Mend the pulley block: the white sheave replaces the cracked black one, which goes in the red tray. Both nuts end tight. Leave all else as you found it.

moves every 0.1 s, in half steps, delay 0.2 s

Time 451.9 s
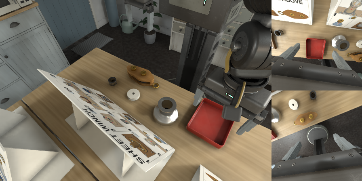C551 R500578401500600501431500573110e468484451 L549591297500600501432500573110e609514308

L501496506
hold
hold
hold
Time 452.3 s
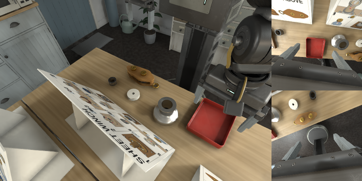C551 R501578403500600500432500573110e468484451 L550590299500600500432500573110e608514308

hold
hold
hold
hold
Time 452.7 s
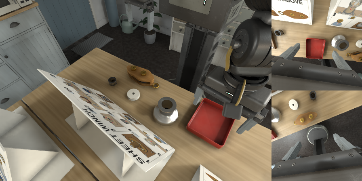C551 R501578403500600500432500573110e468484451 L549590299500600500432500573110e608514308

R497504496500516500500
R497508494500532500500
R497510492500540500500
R497510492500540500500
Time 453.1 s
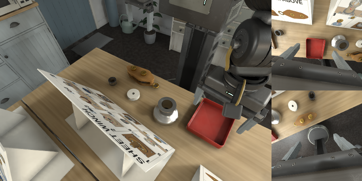C551 R501579402500600500440500580110e467485451 L549590299500600500432500573110e608514308

R497510492500540500500
R497510492500540500500
R497510494500540500500
R497510494500540500500
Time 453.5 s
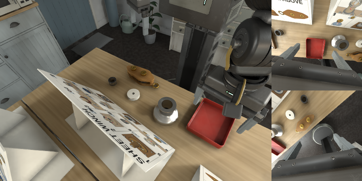C551 R500581400500600500466500594110e466487448 L549590299500600500432500573110e608514308

R497510494500540500500
R495510493500540500500e499506494
R495510493500540500500
R497510494498540500500
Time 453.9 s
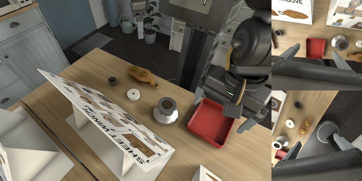C551 R499583399500600501494499600110e465489447 L549590299500600500432500573110e608514308

R497510494498540500500
R497510494500540500500
R497508492500538500500
R497508492500540500500
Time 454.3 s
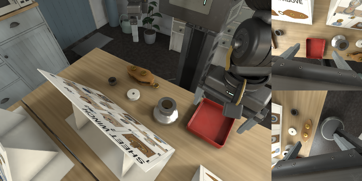C551 R499585397500600500523500597110e465491445 L549590299500600500432500573110e608514308

R497510492500540500500
R497510492500540500500
R497510492500540500500
R497510492500540500500
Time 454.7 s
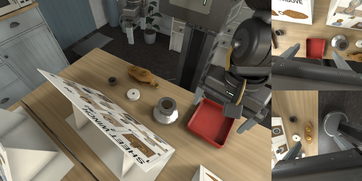C551 R498587396500600500546500589110e464493444 L549590299500600500432500573110e608514308

R497510494500540500500e501506492
R497510494500540500500
R497510494500540500500
R497512494500538500500
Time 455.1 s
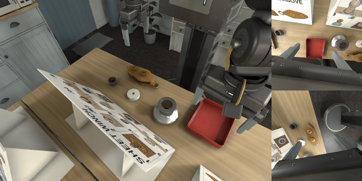C551 R497589394501600500570500571110e463495442 L549590299500600500432500573110e608514308

R497510494500538502500
R497510494500540500500
R497510492500540500500
R495510493500540500500
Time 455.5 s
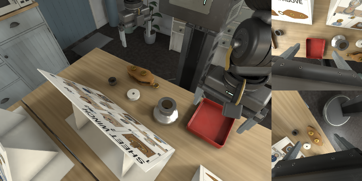C551 R496591393500600500589500545110e462498440 L549590299500600500432500573110e608514308

R497510494500538500500
R497510494500540500500
R497510492500540500500
R497510492500540500500
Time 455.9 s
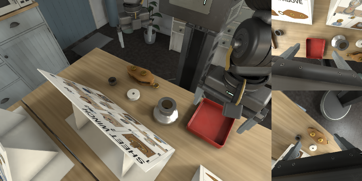C551 R496594392500600500598499518110e461501438 L549590299500600500432500573110e608514308

R497510494500540500500e501506494
R497510494500540502500
R497508492498540502500
R497508492498538500500
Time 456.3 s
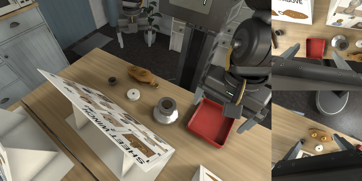C551 R495596390501600500600500492110e461503437 L549590299500600500432500573110e608514308

R497510494500538500500
R497510496500538500500
R497506496500524500500
hold
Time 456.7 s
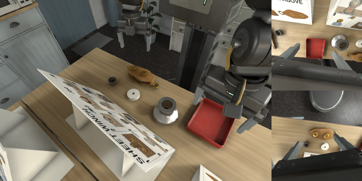C551 R494598389500600500592500462110e461506435 L549590299500600500432500573110e608514308

R500500500
R500500502500500500500
hold
R500500500
R500502500500508500460
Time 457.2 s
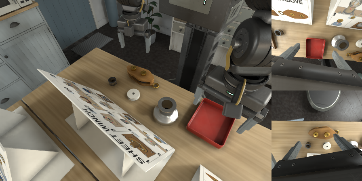C551 R494598389500600500591500458110e460506435 L549590299500600500432500573110e608514308

R498506498500524500460
R498508498500536500460
R498510498500540500460
R498510498500540500463
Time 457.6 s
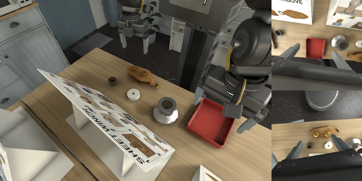C551 R494599388500600500586500448089e460507435 L549590299500600500432500573110e608514308

R498510498500542500500
R498510498500540500500
R498510498500540500500
R498510498500540500500e500506498
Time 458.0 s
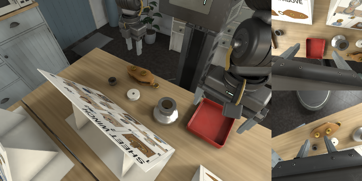C551 R493601388500600500567500426044e459510434 L549590299500600500432500573110e608514308

R498510500500540500500
R498508500500540500500
R498510500500542500500
R498510498500540500500
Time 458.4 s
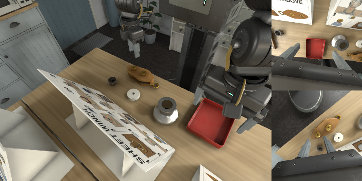C551 R493603388500600500543500410044e459512434 L549590299500600500432500573110e608514308

R498510498500540500500
R498508498500540500500e502500498
R500510498500540500500e508488497
R500510498500540500500e506492497
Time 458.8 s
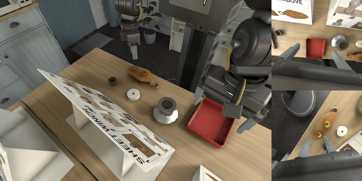C551 R492605387500600500511500401044e458515433 L549590299500600500432500573110e608514308

R498510500500540500500
R496510501500540500500
R496510501500540500500
R498512500500540500500
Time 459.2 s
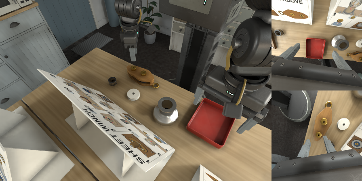C551 R492607387500600500482500402044e458515433 L549590299500600500432500573110e608514308

R500510498500540500500
R500510498500540502500
R498510500500540502500
R498510500500540500500
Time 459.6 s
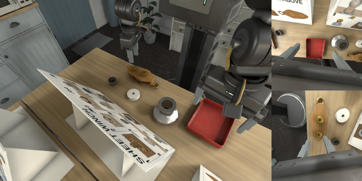C551 R492610387500600500454500411044e457518432 L549590299500600500432500573110e608514308

R498510498500540500500
R500510498500540500500e500506498
R500510498500540500500e504490499
R498508498500540500500e506486499
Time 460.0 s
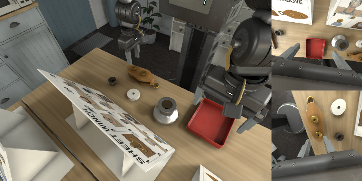C551 R491612387500600500430500428044e456521431 L549590299500600500432500573110e608514308

R498508498500540500500e502498498
R498510498500540500500e498510498
R498510498498540500500e496514499
R498510498498540500500e496514499
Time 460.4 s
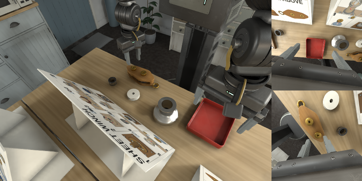C551 R491614386500600500413500451044e457520431 L549590299500600500432500573110e608514308

R500510500500540500500e496514499
R498510500500542500500e496516499
R498508498500540500500e498512498
R496510499500540500500
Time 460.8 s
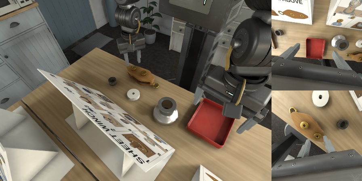C551 R491616386500600500402500479044e456523430 L549590299500600500432500573110e608514308

R498512498500540500500
R498512498500540500500
R500510498500540500500
R500508500500532500500
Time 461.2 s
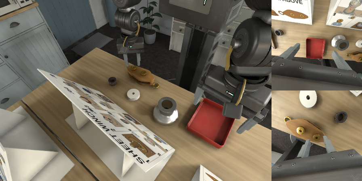C551 R490618385500600500400500508044e455527430 L549590299500600500432500573110e608514308

R500504500500516500500
hold
hold
hold
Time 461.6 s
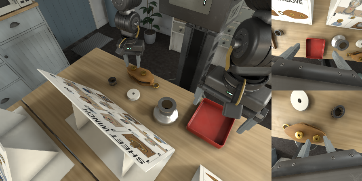C551 R490619385500600500402500522044e455528430 L549590299500600500432500573110e608514308

R500510502
R500520502
R501524504
R501522504
R501514504
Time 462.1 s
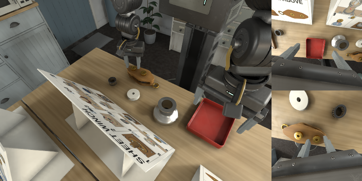C551 R490623386500600500402500522044e455531429 L549590299500600500432500573110e608514308

R500506502
hold
R500500500500500500460
R500500500500500500460
R500500500500500500460
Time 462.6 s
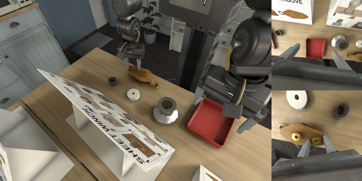C551 R490625386500600500402500522044e455532429 L549590299500600500432500573110e608514308

R500500500500500500460
hold
hold
hold
